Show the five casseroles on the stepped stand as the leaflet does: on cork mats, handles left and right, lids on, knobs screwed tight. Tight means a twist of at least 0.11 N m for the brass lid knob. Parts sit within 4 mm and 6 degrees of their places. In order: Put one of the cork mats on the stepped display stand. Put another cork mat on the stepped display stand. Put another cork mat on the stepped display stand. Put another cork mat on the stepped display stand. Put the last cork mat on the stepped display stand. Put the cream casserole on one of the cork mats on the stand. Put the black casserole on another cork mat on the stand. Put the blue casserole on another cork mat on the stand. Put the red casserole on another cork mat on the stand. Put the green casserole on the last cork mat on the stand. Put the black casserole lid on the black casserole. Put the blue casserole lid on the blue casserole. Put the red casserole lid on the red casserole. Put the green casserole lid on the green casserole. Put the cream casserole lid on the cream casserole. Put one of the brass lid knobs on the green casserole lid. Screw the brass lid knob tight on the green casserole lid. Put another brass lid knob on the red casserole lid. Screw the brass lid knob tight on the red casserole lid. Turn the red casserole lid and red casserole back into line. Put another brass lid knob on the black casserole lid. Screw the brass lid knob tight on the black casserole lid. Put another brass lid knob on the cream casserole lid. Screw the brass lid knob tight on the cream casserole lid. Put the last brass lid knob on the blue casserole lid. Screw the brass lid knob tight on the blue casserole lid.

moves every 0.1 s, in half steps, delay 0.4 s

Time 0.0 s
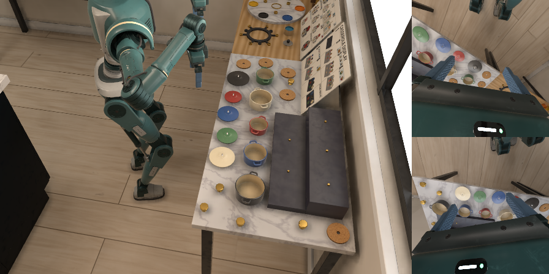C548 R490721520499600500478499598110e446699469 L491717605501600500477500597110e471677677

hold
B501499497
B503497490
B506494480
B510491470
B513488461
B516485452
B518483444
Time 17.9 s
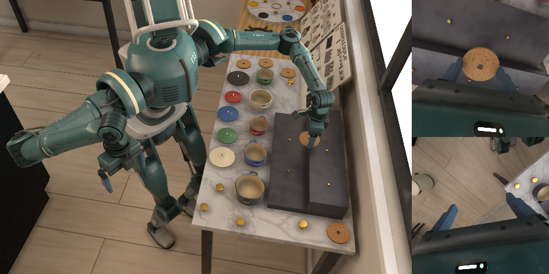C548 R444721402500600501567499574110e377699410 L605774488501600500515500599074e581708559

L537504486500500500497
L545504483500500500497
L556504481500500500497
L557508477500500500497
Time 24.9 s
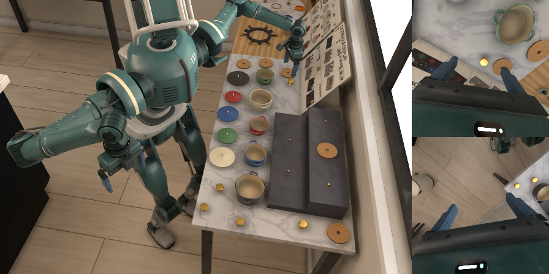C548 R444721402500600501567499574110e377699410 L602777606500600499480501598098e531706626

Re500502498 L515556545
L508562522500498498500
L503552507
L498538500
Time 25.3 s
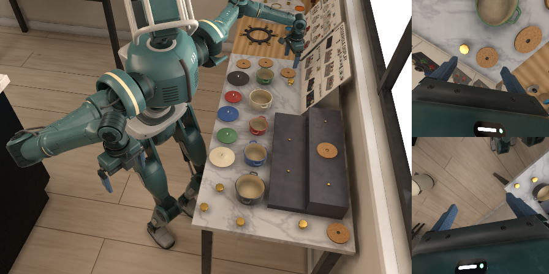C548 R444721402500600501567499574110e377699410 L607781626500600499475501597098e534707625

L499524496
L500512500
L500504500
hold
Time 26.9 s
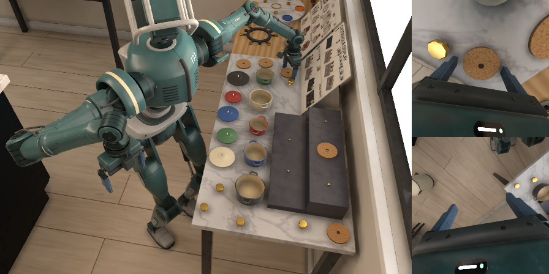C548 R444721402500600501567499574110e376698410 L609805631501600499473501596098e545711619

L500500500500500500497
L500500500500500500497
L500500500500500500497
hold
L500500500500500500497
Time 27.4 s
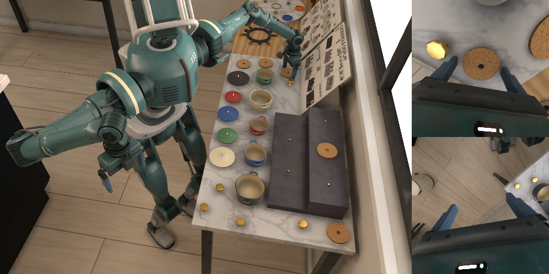C548 R444721402500600501567499574110e376698410 L609805631501600499473501596095e545711619

hold
L500500500500500500497
hold
L500500500500500500497
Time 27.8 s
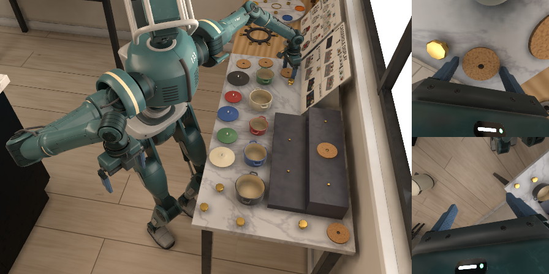C548 R444721402500600501567499574110e376698410 L609805631501600499473501596089e545711619

hold
L500500500500500500497
hold
L500500500500500500497
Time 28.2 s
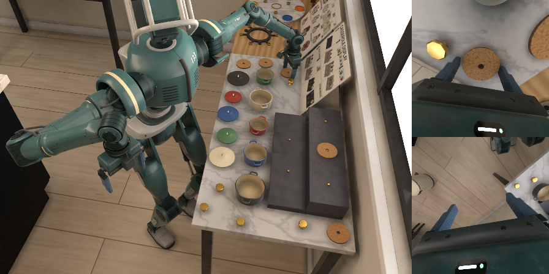C548 R444721402500600501567499574110e376698410 L609805631501600499473501596083e545711619

hold
L500500500500500500497
hold
L500500500500500500497
L500500500500500500497
L500500500500500500497
L500500500500500500497
L500500500500500500497
L500500500500500500497
L500498500500500500497
L500488500500500500497
L500474500500500500497
L502458500
L502444498
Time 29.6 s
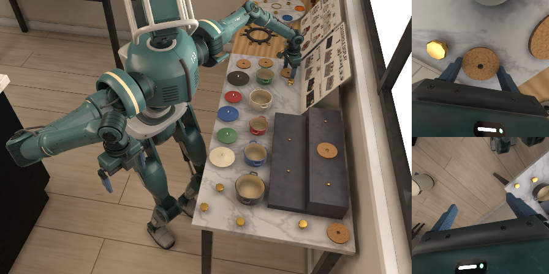C548 R444721402500600501567499574110e376698410 L609805631501600499473501596078e545711619

L500430490
L495420479500502500500
L491432456500506500500
L487452433500508502500
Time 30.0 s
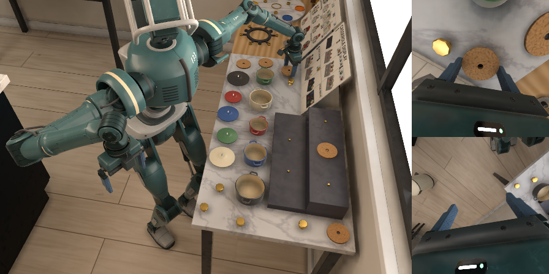C548 R444721402500600501567499574110e376698410 L609800632501600499473501596078e543710620

L484472416500510502500e483500507
Re502506498 L481484410500510502497
L481486410500510500497
L483484408500510500497
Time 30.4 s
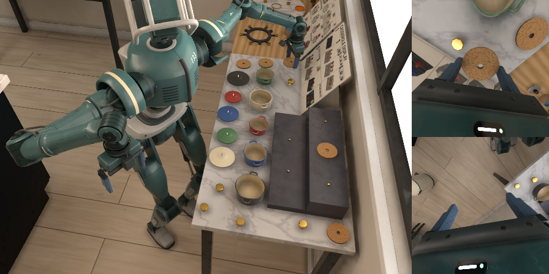C548 R444721402500600501567499574110e376698410 L608784626502600500475501597078e536707624

L484482406498510500497
L482486404498510502497
L484486406500510502497
L485486408500512502497
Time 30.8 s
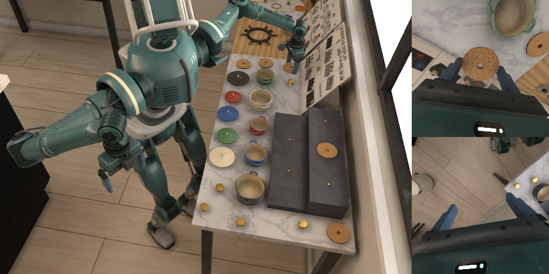C548 R444721402500600501567499574110e377699410 L605779607501600500482500598078e533707625

L487486409498512500497
L489488409498510500497
L493490408500510500497
L498490404500512502497
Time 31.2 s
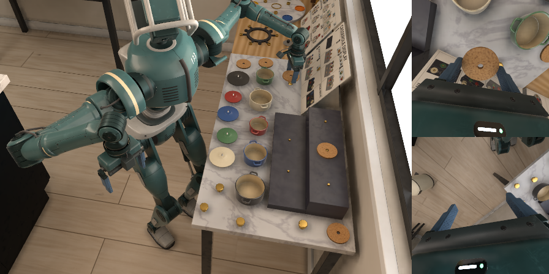C548 R444721402500600501567499574110e377699410 L601776586501600500489500599078e536706624

L502492405500512502497
L506494408500512500497
L508496406498514500497
L513500409498512500497
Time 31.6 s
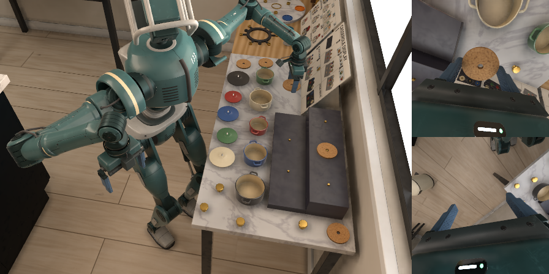C548 R444721402500600501567499574110e377699410 L599773566501600500498500600078e545705619

L525500413500512500497
L538500419500510500497e557494429
Re500500500 L556502434500508500500e549490429
L573504452
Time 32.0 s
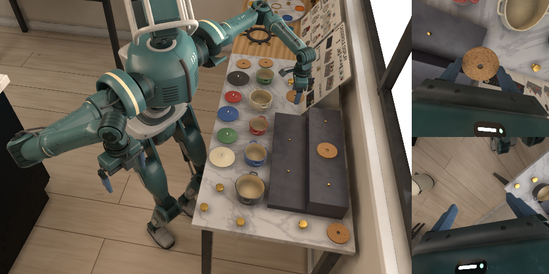C548 R444721402500600501567499574110e377699410 L600771545500600500507500600078e559705608

L585504466498502498500
L590506475
L580516483
L563526488
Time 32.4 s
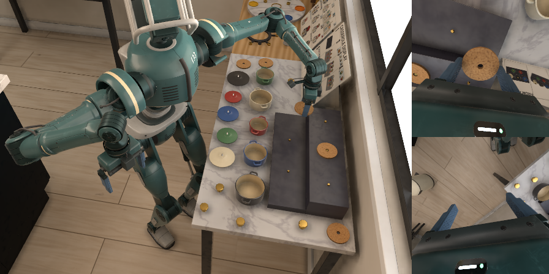C548 R444721402500600501567500574110e376698410 L608772528500600500515500599078e571705593

L537534496
L514536500
L502526502
L498514500
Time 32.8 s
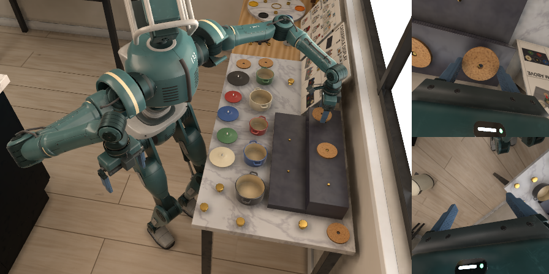C548 R444721402500600501567499574110e377699410 L626774522500600499516501599078e577706579

L498506500
hold
hold
hold
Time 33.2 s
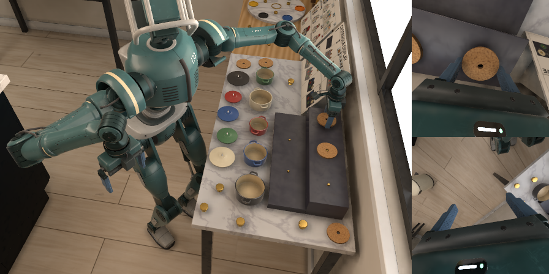C548 R444721402500600501567499574110e377699410 L631781521501600499516501599078e579708574

hold
L498502500
L498504502
L498506502
L498506502
L498504500
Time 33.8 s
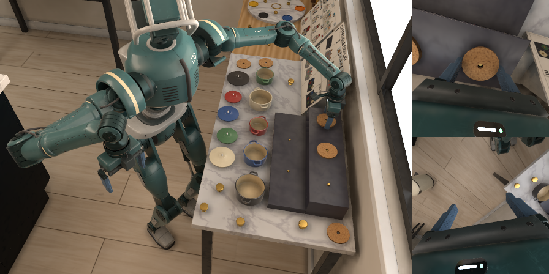C548 R444721402500600501567499574110e377699410 L630781521501600499516501599078e579709574

hold
hold
L500500500500500500520
hold
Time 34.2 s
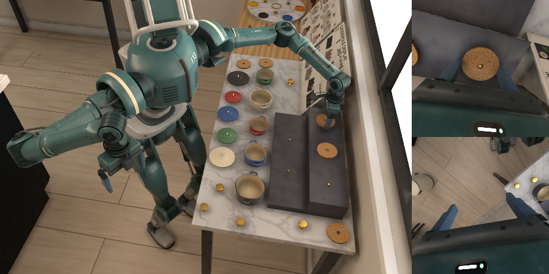C548 R444721402500600501567499574110e377699410 L630782522501600499516501599078e579709575

hold
hold
hold
hold
L500488500
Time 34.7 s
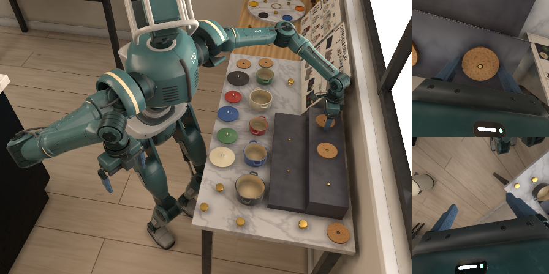C548 R444721402500600501567499574110e377699410 L630783521501600499516501599090e579709575

L498474502
L491460505
L480452509500498502500e494476525
L457460517500494502500
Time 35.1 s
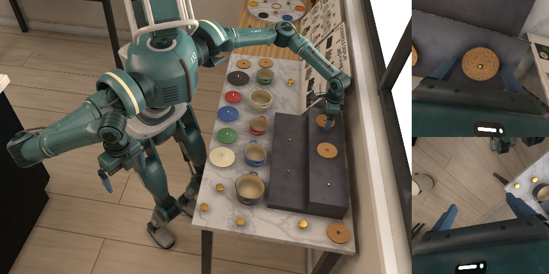C548 R444721402500600501567499574110e377699410 L630782522501600499516500599098e579709575

L433472527500492500500
L423482536500492500500
L422488541500490500500
L424490542502490502500
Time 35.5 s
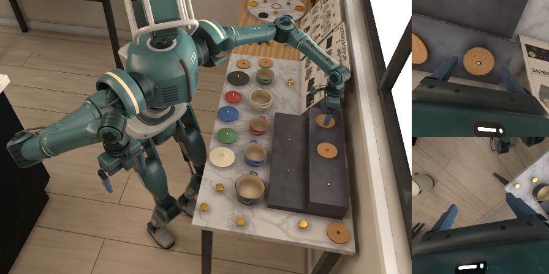C548 R444721402500600501567499574110e377699410 L627773523501600499515501599098e578706578

L424490544502490502500
L434494556500488500500
L443502571500488502500
L462506581500488502500
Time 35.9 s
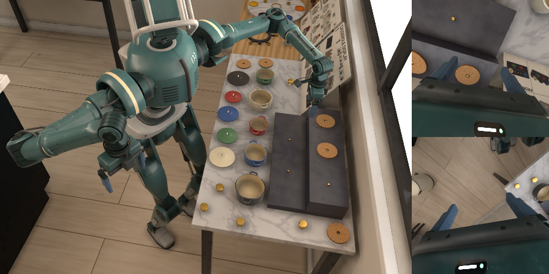C548 R444721402500600501567499574110e377699410 L610770531501600499508501600098e571705593

L477508585500488502500
L489510589500488500500e437510550
Re500502500 L495510590500488500500e438512544
L495508590502488500500
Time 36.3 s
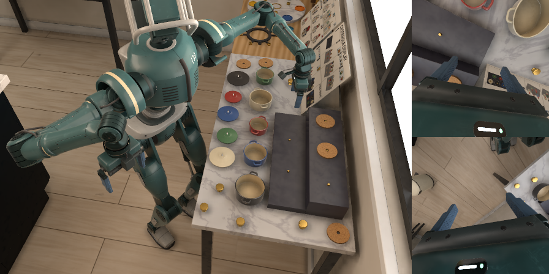C548 R444721402500600501567499574110e377699410 L596769544501600499499501600098e560705608

L495506590502488500500
L493510590500488500500
L491510590500488500500
L490508592502488500500e444506521
